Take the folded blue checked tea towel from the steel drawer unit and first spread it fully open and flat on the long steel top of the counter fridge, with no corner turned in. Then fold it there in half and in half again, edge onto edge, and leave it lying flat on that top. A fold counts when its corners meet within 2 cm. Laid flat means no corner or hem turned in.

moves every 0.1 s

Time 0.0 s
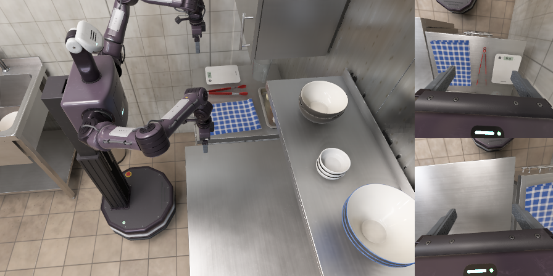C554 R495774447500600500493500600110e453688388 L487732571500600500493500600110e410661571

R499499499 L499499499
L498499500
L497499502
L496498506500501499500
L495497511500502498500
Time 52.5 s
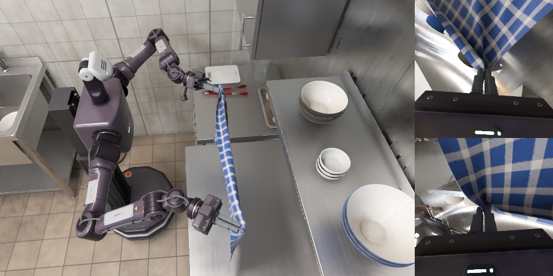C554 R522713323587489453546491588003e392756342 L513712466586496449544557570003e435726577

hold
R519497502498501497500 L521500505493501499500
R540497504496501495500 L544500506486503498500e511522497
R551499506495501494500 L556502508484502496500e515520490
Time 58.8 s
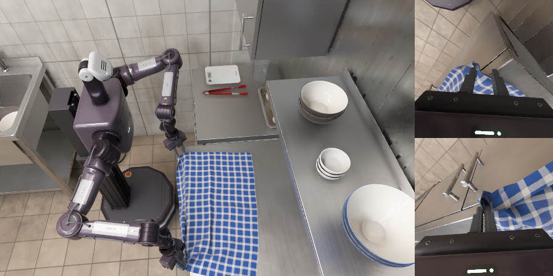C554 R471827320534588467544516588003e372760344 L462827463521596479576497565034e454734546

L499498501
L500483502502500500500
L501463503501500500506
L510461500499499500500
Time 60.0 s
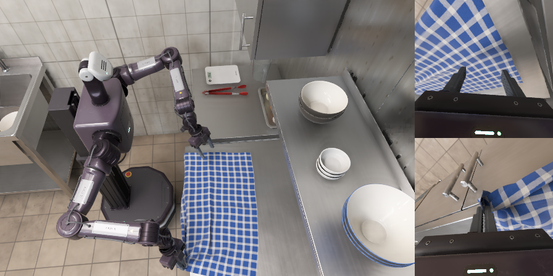C554 R471827320534588467544515588003e372760345 L501811454540587470560500580070e454732545

L547506491495492492500e506513484
L541511495496494493500e506514484
L536517498497496495500
L532521500498497496500
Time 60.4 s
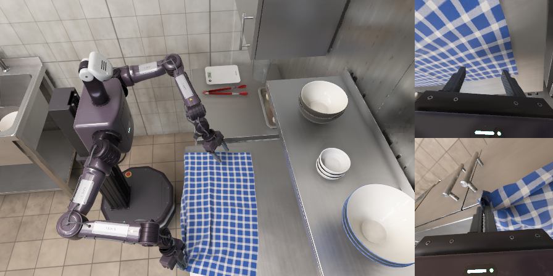C554 R471827320534588467544515588003e372760345 L521816451551581469552500585070e457738539

L528524502498499496500
L520523502499500497500
R499499501500500500510 L512519502
R499499501500500500505 L505513501500500499500
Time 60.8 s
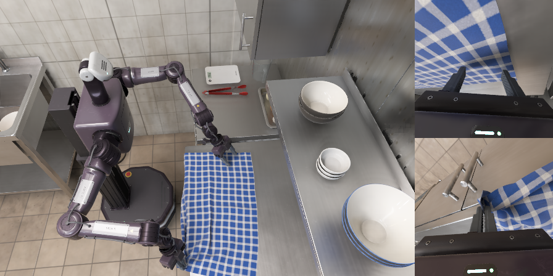C554 R471827320534588468544515588003e372760345 L531826452554578469551499586070e458746535

R498498501499500500514 L500507501
L498505502
R500499500
hold
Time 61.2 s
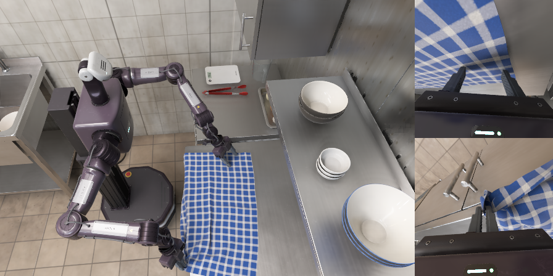C554 R470826320534588467544516588007e372760344 L532827452555577468551500586070e458747535

hold
R499499501
R499499501500501500512
hold
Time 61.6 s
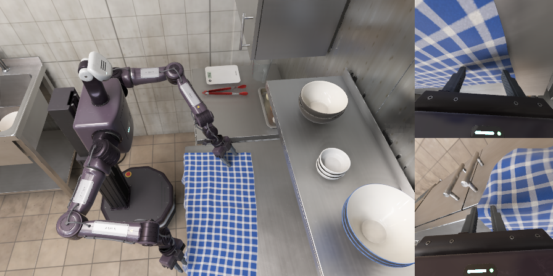C554 R470827320534588467545516588029e373760344 L532827452555577468551500586070e458747535

R499499501500500500505
R499493501
R500484501
R501475501
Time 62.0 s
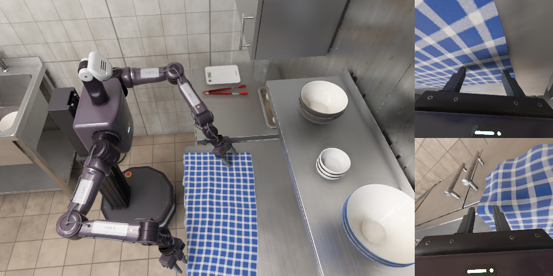C554 R470823320534588467545516588034e373760344 L532827452555577468551500586070e458747535

R503468502500501499508e508492498
R512470503500501497500e510486496
R524476505500500495513e516486495 L498505502501500500500
R537484507501501492500
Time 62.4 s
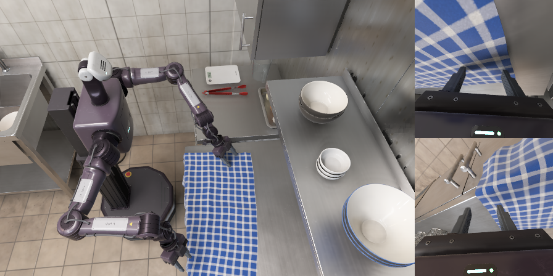C554 R476811321538587467546514588055e377755343 L532827452555577468551500586070e458747536

R547490508501502489513
R550495508501502488500
R550497508501502488500
R547502507500502491500
